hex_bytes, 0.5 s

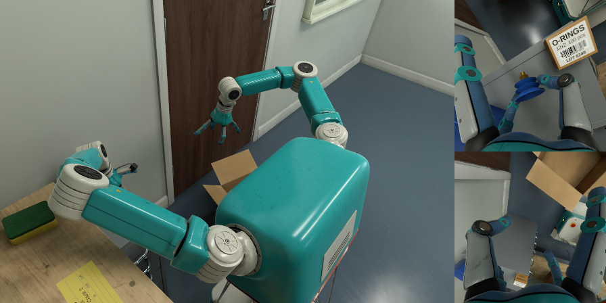R 15 801 1002, -18 98 0, 34 6 -94, 77, tips 0 -45 123, 96 0 108, 0 45 123, -89 0 114. L -306 853 711, 18 97 15, 89 -10 -45, 41, tips 0 23 122, 96 0 108, 0 -31 127, -96 0 108. Camera 1545, 5 66 75, 100 -7 0

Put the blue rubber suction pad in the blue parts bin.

8008008008008008006138008008008008008008008008008008008008DA7C75F18DC8B73F7CC0800800800800800800800800800800800800
